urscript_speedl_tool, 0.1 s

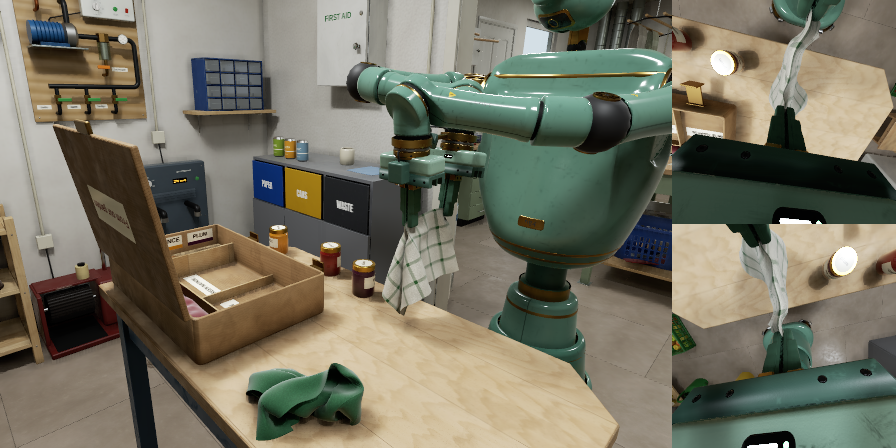R 225 228 839, -11 99 -10, -68 0 74, 2. L 140 226 760, 5 100 5, 67 0 -74, 2. Base. Camera 438, 0 30 95, 100 -1 0

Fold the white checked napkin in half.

speedl(in_tool([-0.010, 0.035, 0.049, 0.01, -0.07, 0.00]), a=5) # right
rq_move(253) # right
speedl(in_tool([-0.002, -0.046, 0.050, -0.02, 0.14, 0.00]), a=5) # left
rq_move(254) # left
set_base([0.000, 0.000, 0.00])
